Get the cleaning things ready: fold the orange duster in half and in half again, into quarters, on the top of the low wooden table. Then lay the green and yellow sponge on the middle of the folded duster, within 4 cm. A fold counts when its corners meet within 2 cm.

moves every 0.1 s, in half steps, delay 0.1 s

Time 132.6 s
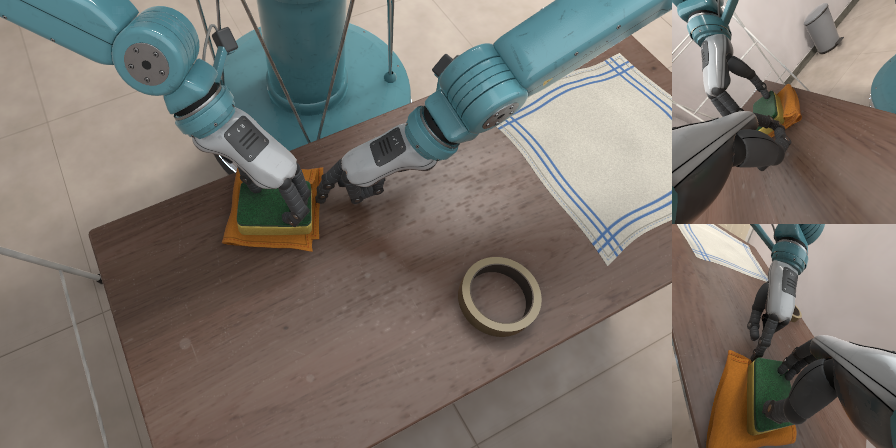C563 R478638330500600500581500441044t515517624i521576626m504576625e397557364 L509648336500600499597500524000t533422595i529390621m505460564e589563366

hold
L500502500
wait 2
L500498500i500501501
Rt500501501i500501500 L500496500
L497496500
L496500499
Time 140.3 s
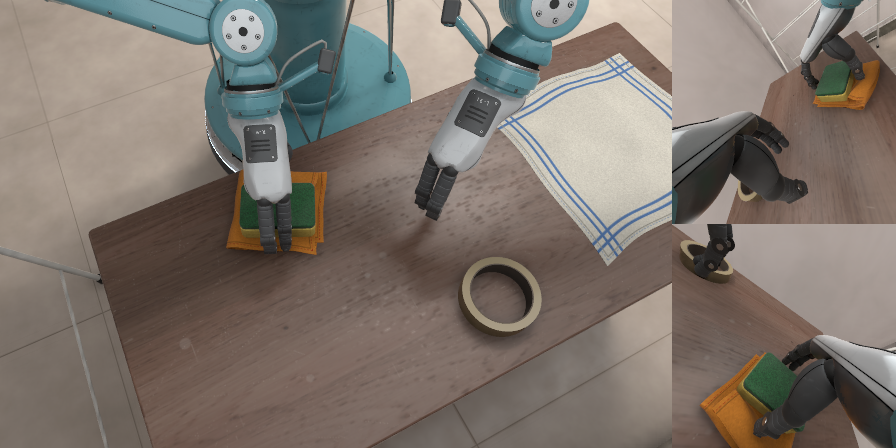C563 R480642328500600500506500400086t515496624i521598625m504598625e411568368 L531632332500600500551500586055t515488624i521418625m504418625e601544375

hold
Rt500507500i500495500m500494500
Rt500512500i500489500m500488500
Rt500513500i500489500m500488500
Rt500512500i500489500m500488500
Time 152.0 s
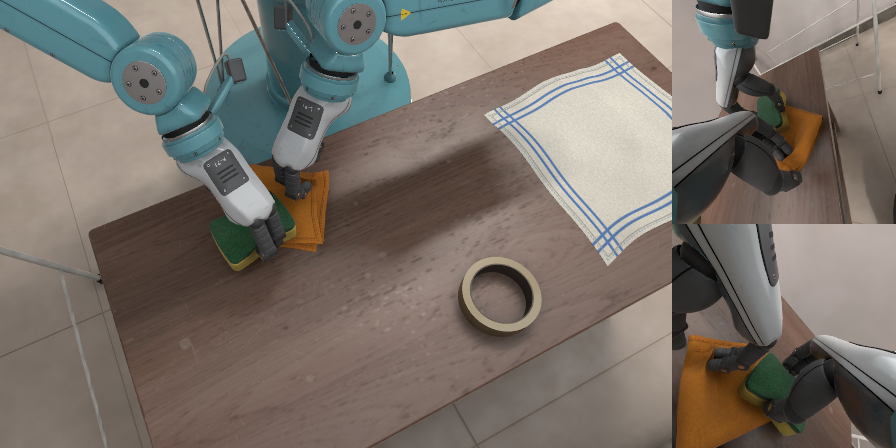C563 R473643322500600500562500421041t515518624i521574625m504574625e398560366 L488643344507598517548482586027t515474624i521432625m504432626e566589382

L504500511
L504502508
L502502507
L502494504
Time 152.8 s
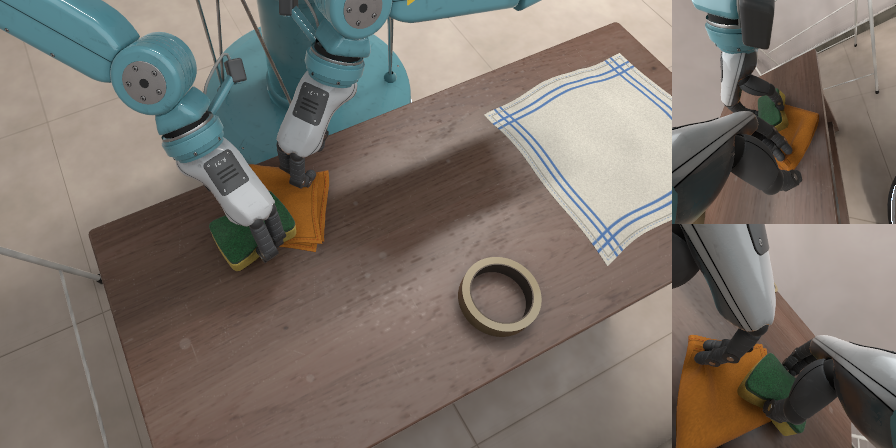C563 R473643322500600500562500421041t515518624i521574625m504574625e398560366 L490639347507598516548483586026t515474624i521432625m504432626e568588384

L520466500490500503500
L514480501
hold
L500500500499500502500
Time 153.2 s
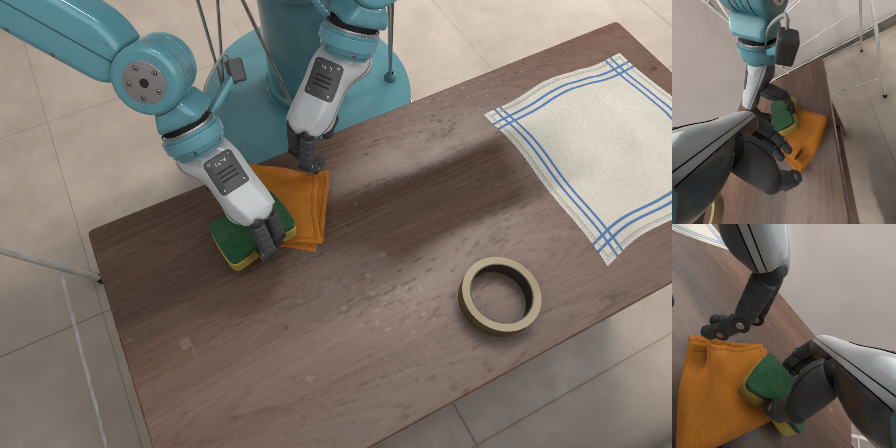C563 R473643322500600500562500421041t515518624i521574625m504574625e398560365 L493633347505599510548489587026t515474624i521432625m504432626e573585385

hold
hold
L492508491
L484518485
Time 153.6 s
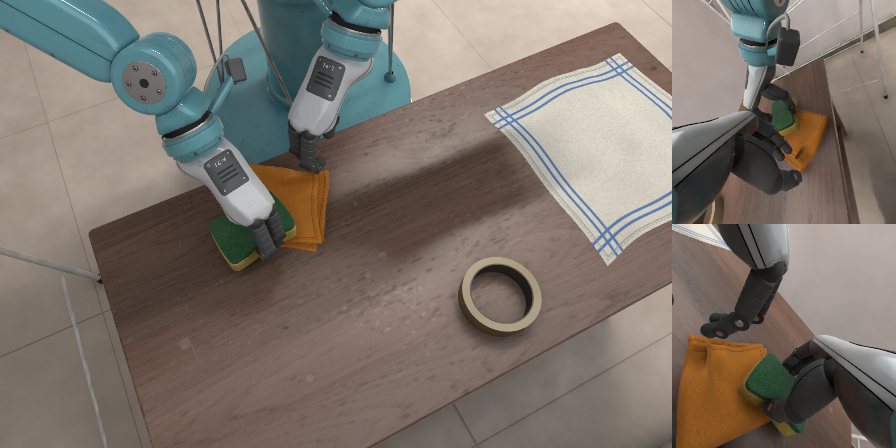C563 R473643322500600500562500421041t515518624i521574625m504574625e398560366 L493633347504599509548490587026t515474624i521432625m504432626e573584385

L479522481e478512483
L479524481
L482526484
L487526490
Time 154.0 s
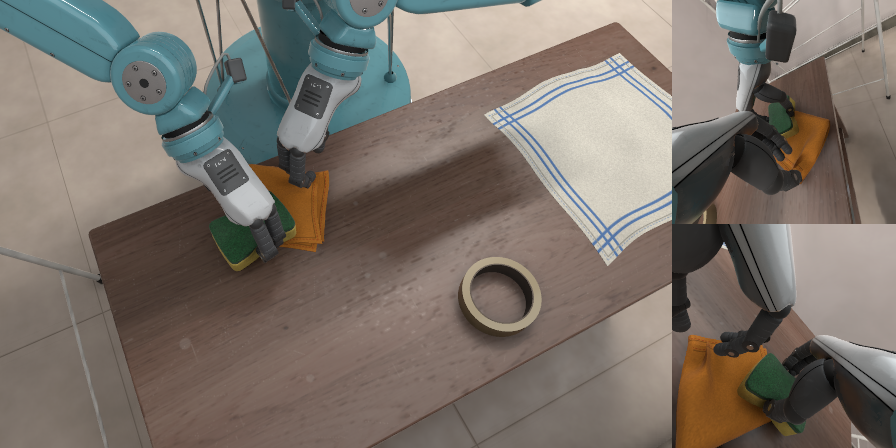C563 R473643322500600500562500421041t515518624i521574625m504574625e398560366 L489637344505599510548489587026t515474624i521432625m504432626e569587383

L496520499
L502512507
L505508514
L506506515
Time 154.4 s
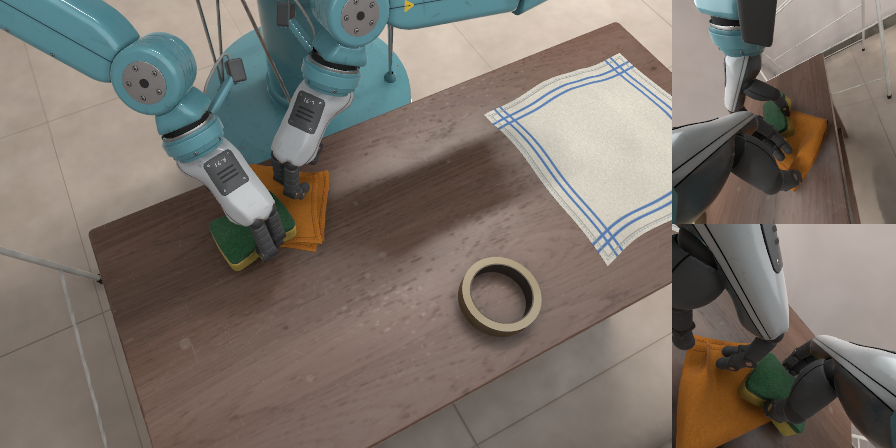C563 R473643322500600500562500421041t515518624i521574625m504574625e398560366 L488641343504599510548490587026t515474624i521432625m504432626e567588383

L506506515
L506506515
L505506514
L503506510
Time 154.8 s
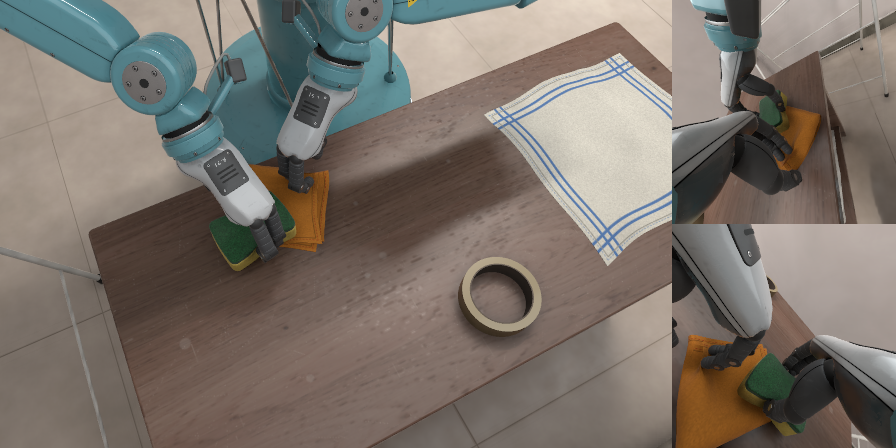C563 R473643322500600500562500421041t515518624i521574625m504574625e398560366 L489643346504599510548490587026t515474624i521432625m504432626e569587386

L501506506
hold
hold
hold
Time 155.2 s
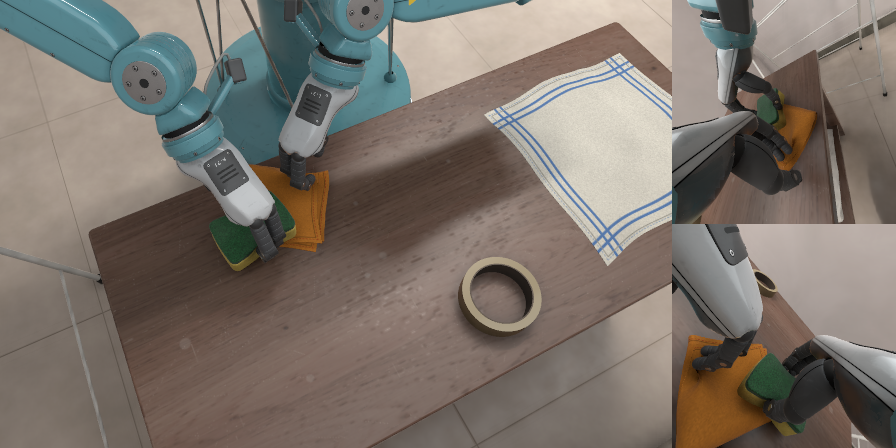C563 R473643322500600500562500421041t515518624i521574625m504574625e398560366 L490644348504599509548490587026t515474624i521432625m504432626e569587387

L500502500
L502504501
L502506501
L502508501
hold
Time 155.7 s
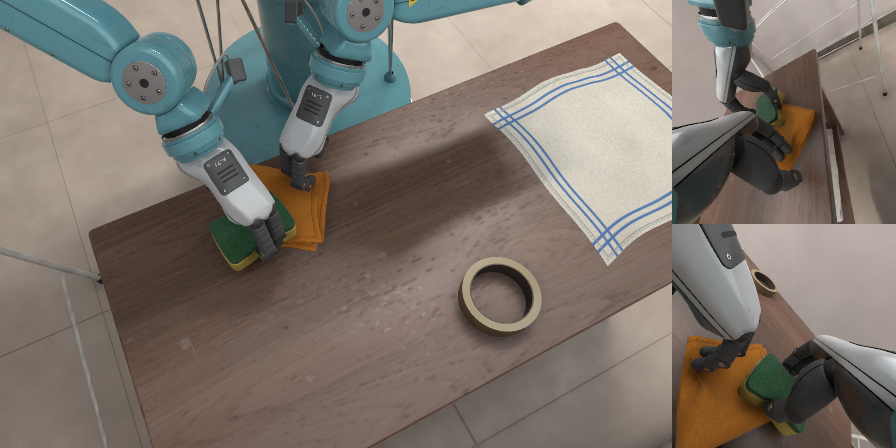C563 R473643322500600500562500421041t515518624i521574625m504574625e398560366 L490645348504599509548490587026t515474624i521432625m504432626e569587387

hold
L499502502
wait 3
L500494500m501500500
L502486501
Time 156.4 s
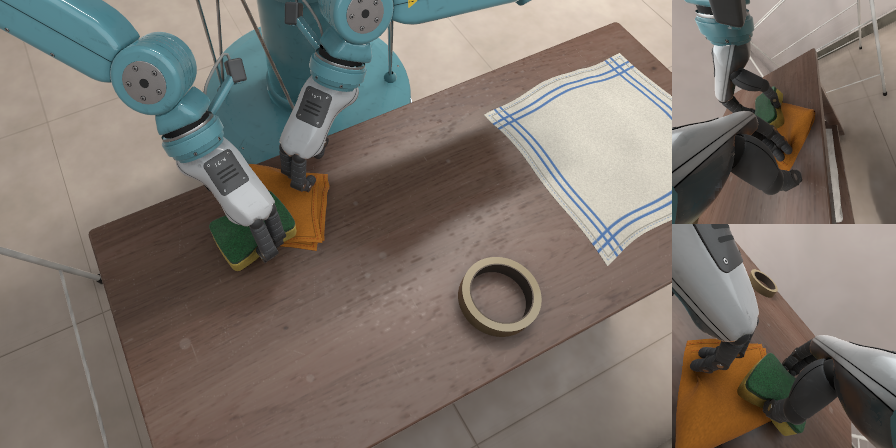C563 R473643322500600500562500421041t515518624i521574625m504574625e398560366 L490645348504599509548490587026t515474624i521432625m504433625e569587387

L504470498
L509454495
L527444481497502500500m499500500
L548444467496502502500
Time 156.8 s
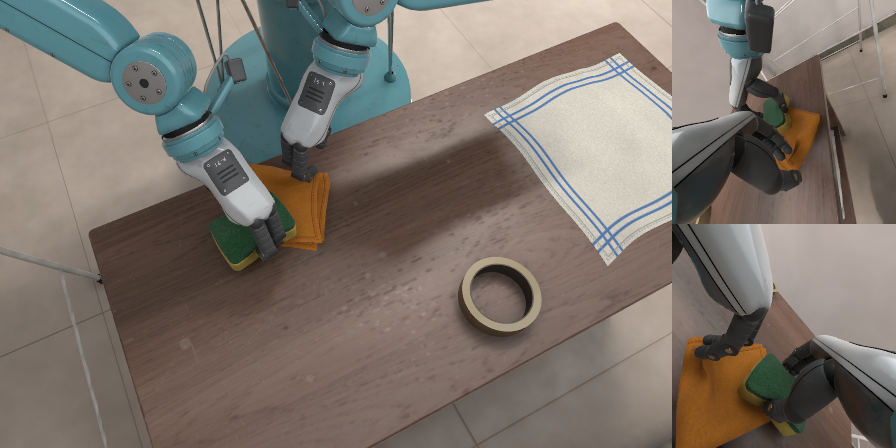C563 R473643322500600500562500421041t515518624i521574625m504574625e398560366 L491637347504599509548490587026t515474624i521432625m505433625e571586386

L565452455495502504500
L573460448493502502500
L576464447493502502500
L573466448492502504500e567404466
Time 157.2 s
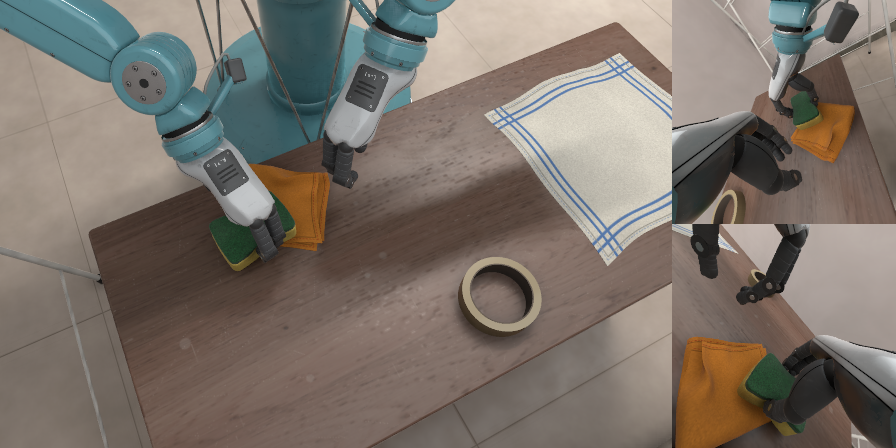C563 R473643322500600500562500421041t515518624i521574625m504574625e398560366 L505627337502600505550495587026t515474624i521432625m504433625e584575381

L563472455493502502500e556408467
L547478465496502502500
L526488480
hold
